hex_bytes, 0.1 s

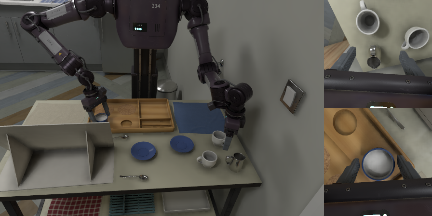R -241 703 873, 29 94 -17, -50 0 -87, 78. L 298 617 677, 0 100 0, 25 0 97, 90. Base. Camera 758, 4 58 81, 100 -7 0

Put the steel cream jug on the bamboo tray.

81880477B8008008004BA7BF7FC8287FD8017C6333800800800
